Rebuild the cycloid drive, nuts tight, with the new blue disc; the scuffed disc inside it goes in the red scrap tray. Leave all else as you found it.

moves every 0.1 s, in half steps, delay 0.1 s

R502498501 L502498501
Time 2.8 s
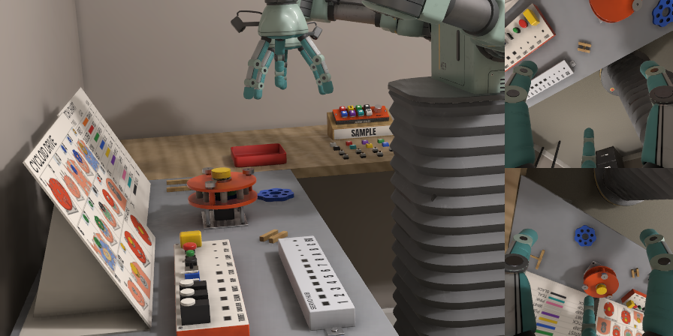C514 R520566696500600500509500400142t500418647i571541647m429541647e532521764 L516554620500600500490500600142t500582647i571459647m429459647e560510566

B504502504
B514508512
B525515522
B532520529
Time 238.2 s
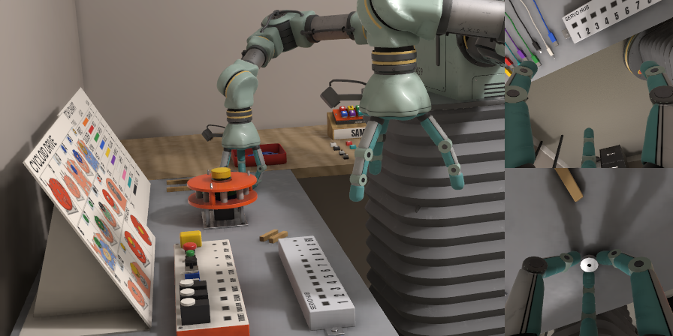C514 R492624713500600500583500555023t500479645i517510645m484509645e522539772 L549575522500600500480500598142t500582647i571459647m429459647e619529519

hold
hold
Rt500504500i496498500m503499500
Rm503499500
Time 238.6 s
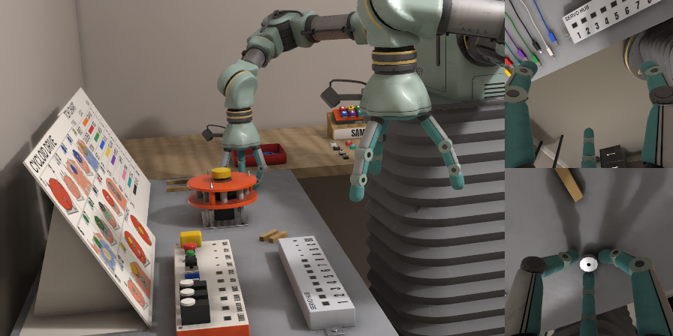C514 R492624713500600500583500555032t500475646i521512646m479512646e522539772 L549575522500600500480500598142t500582647i571459647m429459647e619529519

Rt500504500
Rt500504500i496498500m503498500
Rt500504500i497498500
Rm503498500
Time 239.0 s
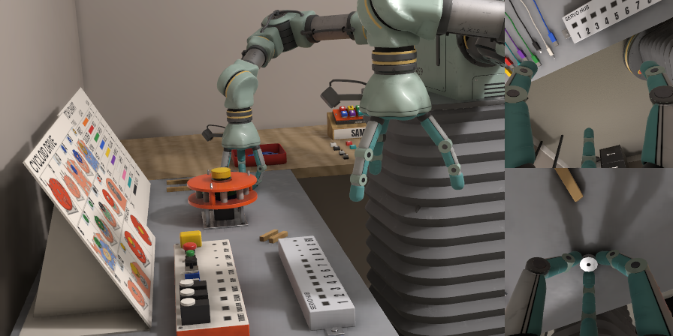C514 R492624713500600500583500555023t500481646i517510647m483510646e522539772 L549575522500600500480500598142t500582647i571459647m429459647e619529519

Rt500501500i498498499m501500500
Rt500504497i493495496m505497497
Rt500508496i488493494m509495495
Rt500509495i488492493m510494494
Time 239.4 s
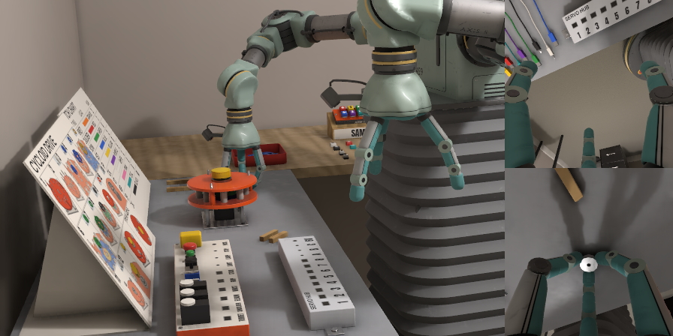C514 R492624713500600500583500555020t500482646i515509646m484509646e522539772 L549575522500600500480500598142t500582647i571459647m429459647e619529519

R502494501t500507497i490494495m507496497
R502488501t500505498i493495496m505498498
R502482501
R502474501m506498498
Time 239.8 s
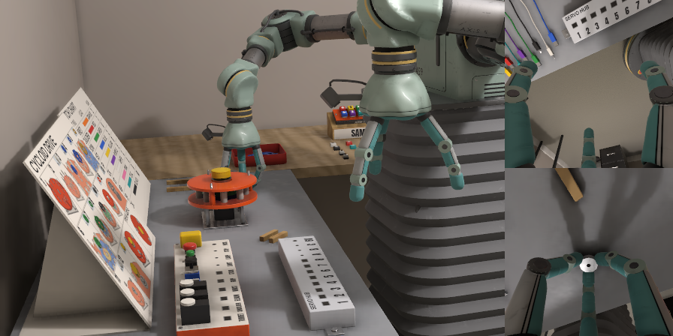C514 R492623713500600500583500555019t500482646i515509646m484508645e522539772 L549575522500600500480500598142t500582647i571459647m429459647e619529519

R502476501
R502482501
hold
hold
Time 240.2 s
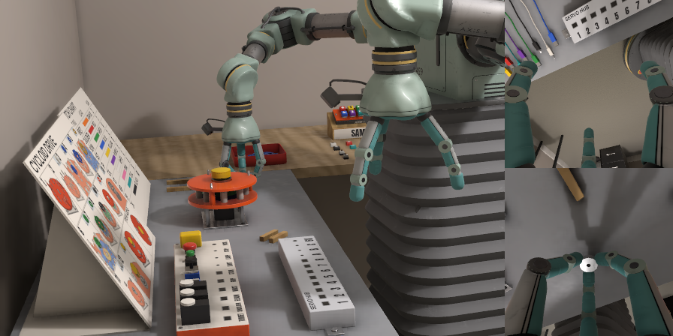C514 R492620713500600500583500555020t500482646i515509646m484509646e523538772 L549575522500600500480500598142t500582647i571459647m429459647e619529519

hold
hold
R501462503500454500500
R501424503500408500500
R503394499500370500500
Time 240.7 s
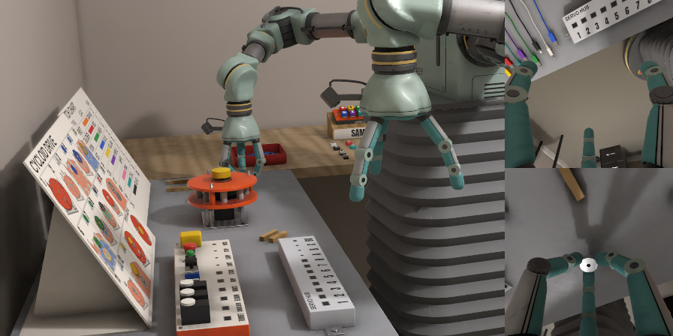C514 R492619713500600500581500559020t500482646i515509646m484509646e523537773 L549575522500600500480500598142t500582647i571459647m429459647e619529519

R504386493500356500500t500507498i492493496m507496497
R505394473500352500500t500508497i491492495m508496496
R506406449500350500500t500509496i490492494m510495495
R506434422500350500500i489492494e466438435
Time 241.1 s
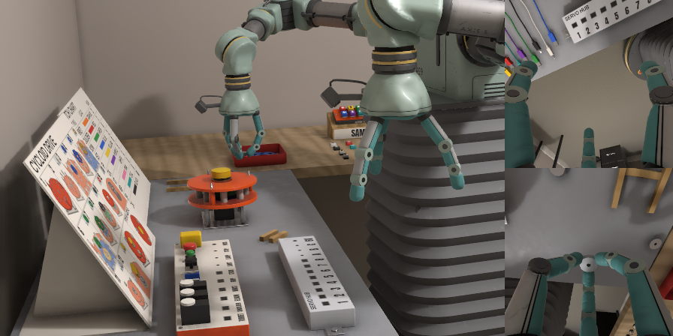C514 R492602712500600500520500598019t500482646i515509646m485508645e524525773 L549575522500600500480500598142t500582647i571459647m429459647e619529519

R509460403500350500500m509496496
R510480393500350500500
R511492386500350500500
R511496386500350500500
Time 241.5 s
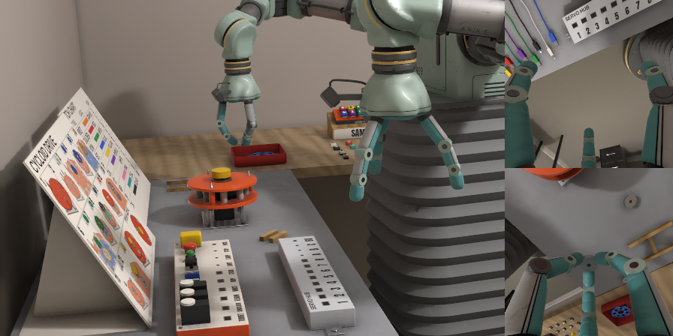C514 R493594698500600500441500581019t500482646i515509646m485509645e518516761 L549575522500600500480500598142t500582647i571459647m429459647e619529519

R509496386500350500500
R511498386500350500500
R510500388498352499500
R510508393498358499500
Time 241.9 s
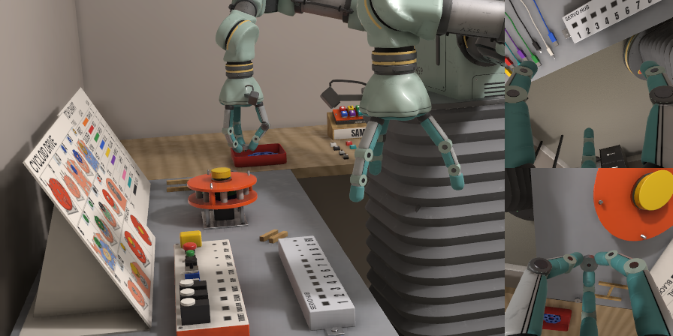C514 R494594679500600501401500511019t500482646i515509646m485509645e511513744 L549575522500600500480500598142t500582647i571459647m429459647e619529519

R508516405498372499500
R506522436498408499500
R506524467
R503518490t500507497i490493495m506496497
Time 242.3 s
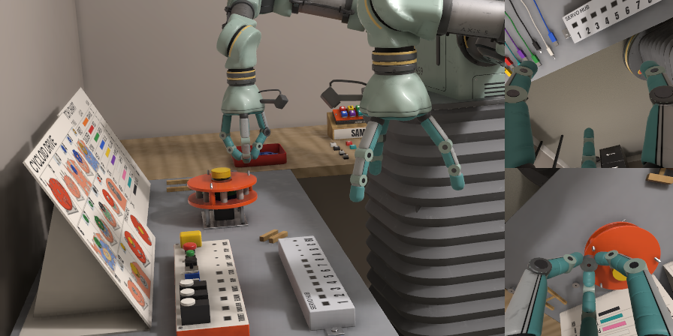C514 R495596663501600501418501443019t500482646i515509646m485509645e507513729 L549575522500600500480500598142t500582647i571459647m429459647e619529519

R502510501499494502500t500505498i492494496m504497498
hold
hold
hold
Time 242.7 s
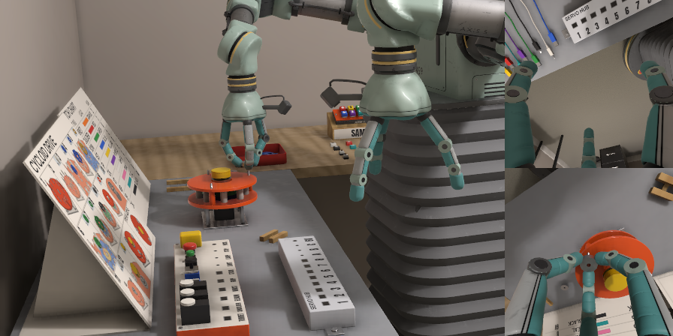C514 R496599662500600500423500436019t500482646i515509646m485508645e507514727 L549575522500600500480500598142t500582647i571459647m429459647e619529519

R502502501
R504506502
R503510504
R503510504
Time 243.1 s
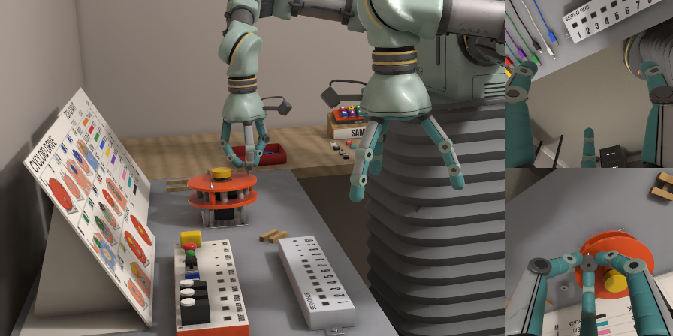C514 R496599662500600500423500436019t500482646i515509646m485508645e507515727 L549575522500600500480500598142t500582647i571459647m429459647e619529519

R501506503
hold
hold
hold
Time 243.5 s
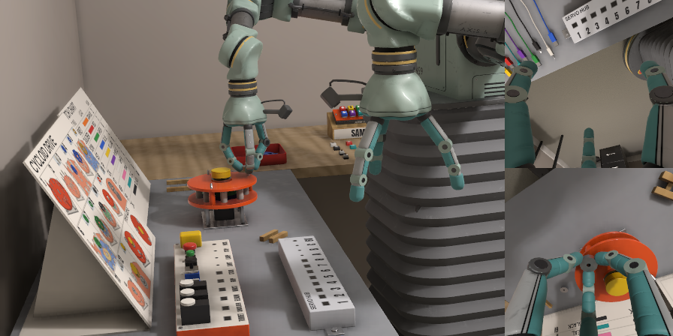C514 R496601662500600500423500436020t500482646i515509646m485508645e506516727 L549575522500600500480500598142t500582647i571459647m429459647e619529519

R502504501
R502508501
hold
hold
R501500503t500507497m506498498
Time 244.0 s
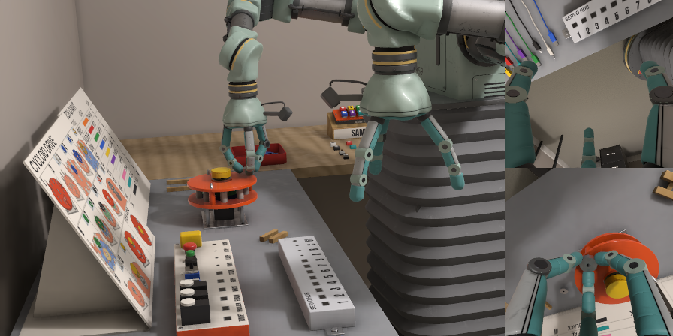C514 R496602662500600500423500436020t500482646i515508646m485508645e506516726 L549575522500600500480500598142t500582647i571459647m429459647e619529519

Rt500508496i491494495m507497497
Rt500509496i490493495m508497497
Ri489493494m508496496
R501500503500526500500t500509496
R501500503500572500500
R501500503500616500500
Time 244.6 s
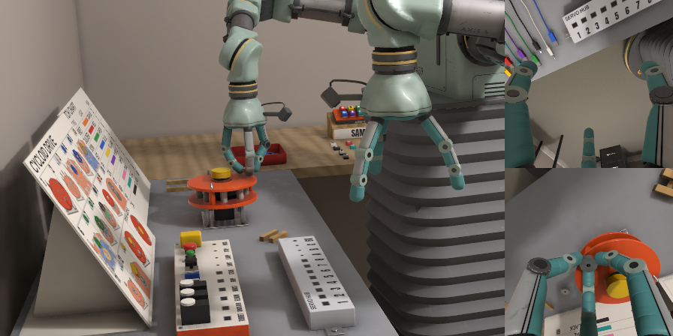C514 R496602662500600500419500441019t500482646i515508646m485508645e506516727 L549575522500600500480500598142t500582647i571459647m429459647e619529519

R502500501500642500500
R502500501500654500500
R502500501499658502500
R502500501499660502500
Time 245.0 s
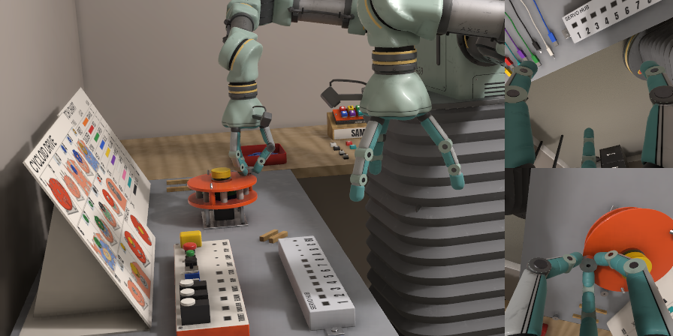C514 R496602662501600500401500512019t500482646i515508646m485508645e506519727 L549575522500600500480500598142t500582647i571459647m429459647e619529519

R500498500499660502500
R500500500500660500500
R500500500500660500500
R499500502500660500500
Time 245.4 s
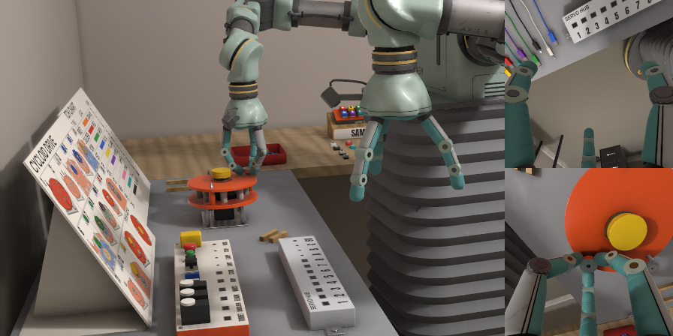C514 R496602662500600500445500584019t500482646i514509646m484508645e505523729 L549575522500600500480500598142t500582647i571459647m429459647e619529519

R499500502499660502500i491491495m509496496
R499498502499660502500
R499500502499658502500
R499500502500658500500
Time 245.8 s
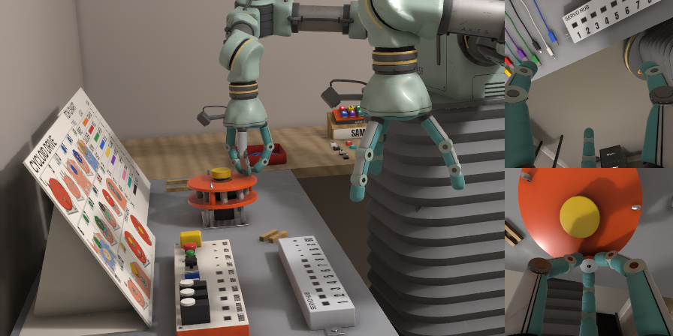C514 R496602662500600500529500596019t500483645i515509646m484509645e505527730 L549575522500600500480500598142t500582647i571459647m429459647e619529519

R499500502500660500500
R499500502500660500500
R501500503500660500500
R501498503500660500500
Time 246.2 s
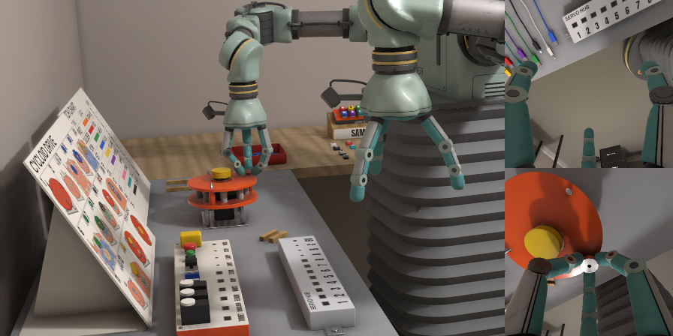C514 R496602662500600500592500539019t500483645i515509646m485509645e505532731 L549575522500600500480500598142t500582647i571459647m429459647e619529519

R501500503500660500500i489492494m508494496
R501500503500660500500
R501500503500660500500
R501500503500660500500
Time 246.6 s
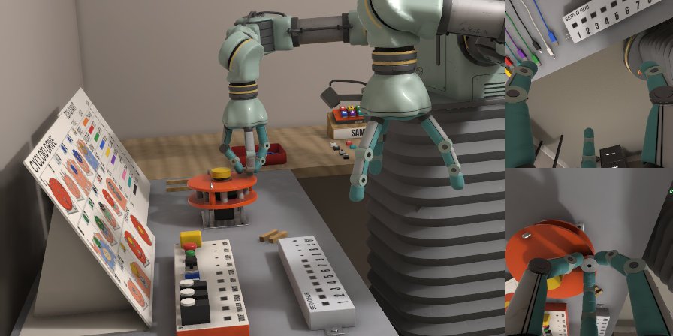C514 R496602662500600500589500455019t500483645i516509646m485509645e505538732 L549575522500600500480500598142t500582647i571459647m429459647e619529519

R501500503500660500500
R501500503500658500500i488493494m507495497
R504500502500658500500
R504500502500632500500
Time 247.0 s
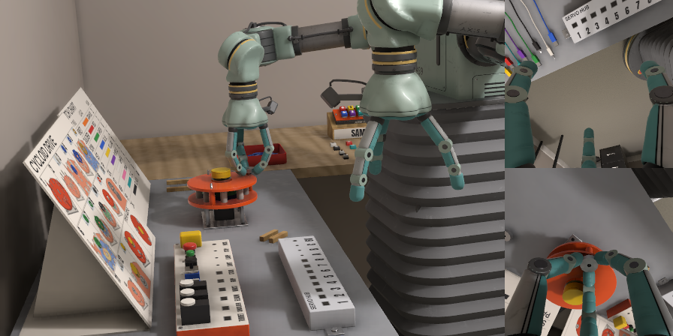C514 R496602662500600500522500402019t500483646i516508646m486509645e505545732 L549575522500600500480500598142t500582647i571459647m429459647e619529519

R504500502500586500500
hold
hold
hold
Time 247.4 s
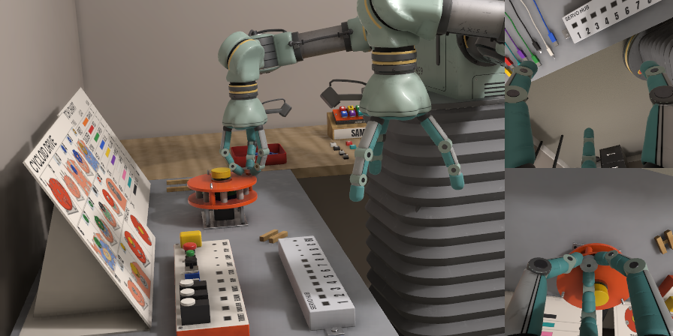C514 R496602662500600500475500403019t500482646i515509646m485508645e506549731 L549575522500600500480500598142t500582647i571459647m429459647e619529519

R502498501500502500500
hold
hold
R502494501t500506497i491495495m506497497
R502490501500492500500t500502499i497498499m502499499
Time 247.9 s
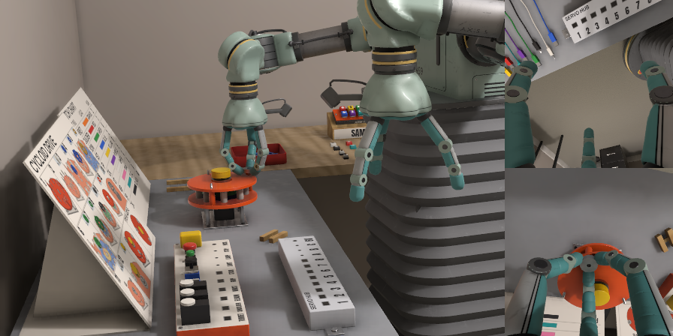C514 R496602662500600500473500404019t500482646i515509646m485508645e506550731 L549575522500600500480500598142t500582647i571459647m429459647e619529519

R502490501500452500500t500499500i501500500m499500500
R504490502500406500500t500498500i502501500m498501500
R503492504500370500500t500497500i503502500m497502500
R503494504500354500500
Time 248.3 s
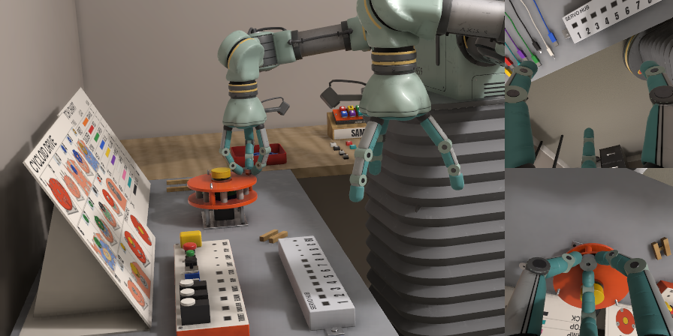C514 R496601662500600500494500400022t500480646i517509647m484509646e505547731 L549575522500600500480500598142t500582647i571459647m429459647e619529519

R501496503500348500500i502501500
R501496503500346500500t500499500i502501500m499501500
R501498503500346500500t500499500i502501500m498501500
R501498503500346500500t500498500m498502501
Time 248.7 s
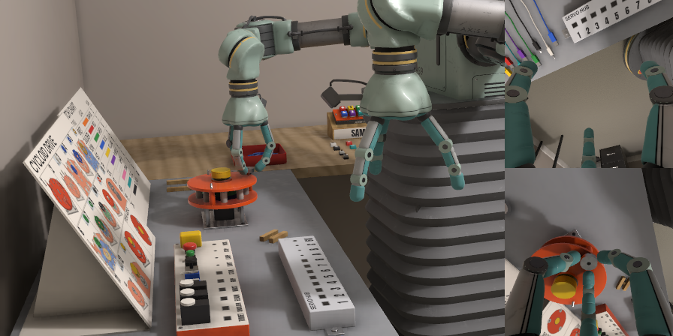C514 R496601662500600500569500428028t500478646i519511646m481510646e505540731 L549575522500600500480500598142t500582647i571459647m429459647e619529519

R501496503498346499500
R502496501498346499500
R502496501500346500500
R502498501500346500500
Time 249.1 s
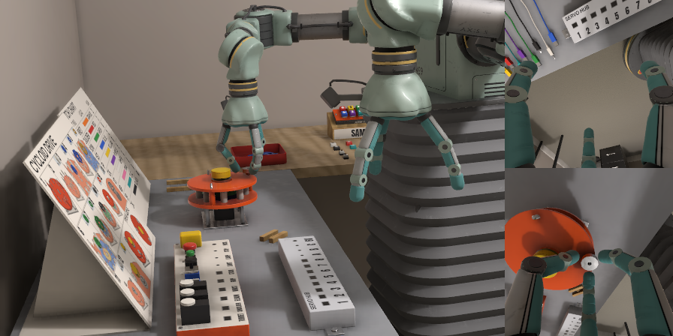C514 R496601662500600500600500504032t500476646i520512646m479512647e505534731 L549575522500600500480500598142t500582647i571459647m429459647e619529519

R501498503500344500500
R503498504500344500500
R503496504498344499500
R503496504498346499500
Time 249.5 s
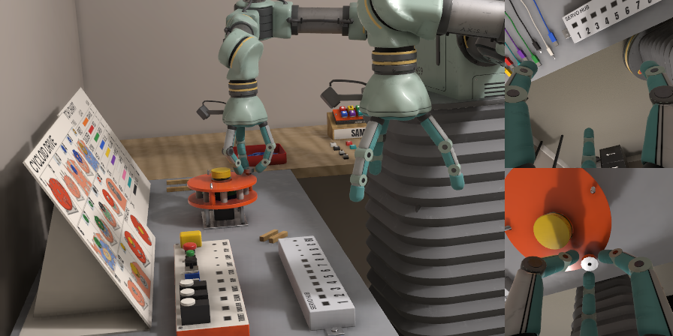C514 R496601662500600500562500578032t500476646i521512647m479512647e505528730 L549575522500600500480500598142t500582647i571459647m429459647e619529519

R501496503498346499500
R501498503500346500500
R501498503500346500500
R502498501500346500500
